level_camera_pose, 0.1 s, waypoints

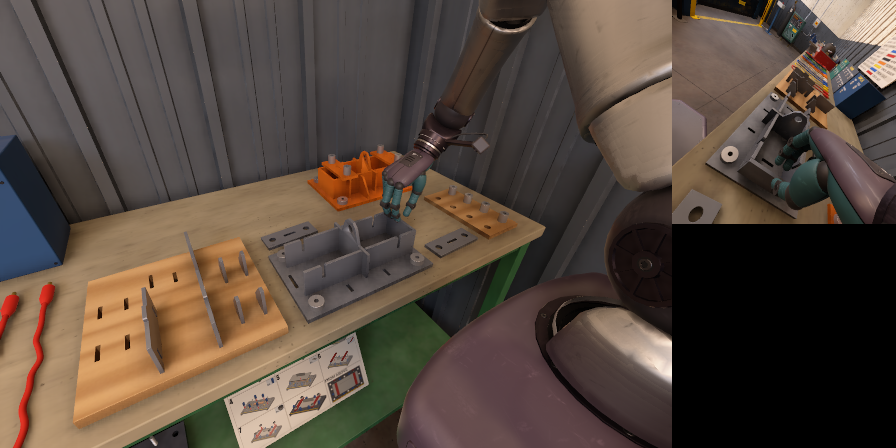R 147 364 580, -3 100 -3, -86 -4 -51, 17, tips 15 31 124, 24 63 125, 7 63 125, -10 41 62, -22 40 55. Base. Camera 434, 0 56 83, 100 -1 0
R537591395497600497414496449017t500500500i500500500m500500500r500500500l500500500 B500500500

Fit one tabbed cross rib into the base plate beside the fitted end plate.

R530579390497600497414496449018i500499500r500500503l500499505
